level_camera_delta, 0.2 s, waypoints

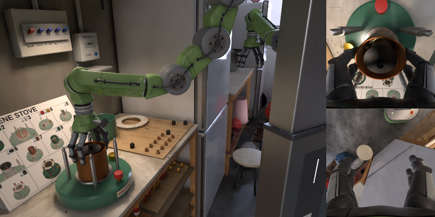R 499 223 1382, 0 100 0, -91 0 -41, 126, tips 18 -74 147, 18 74 147, -18 74 147, -18 -74 147. L -269 404 730, 0 100 0, -46 0 -89, 94, tips 19 56 147, 18 -54 147, -18 -54 147, -18 55 147. Base. Camera 542, -1 33 95, 100 4 0

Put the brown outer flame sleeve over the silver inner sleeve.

R500500500 L500500500500500500532t499532489i500467492m500468492r500531492 B500500500
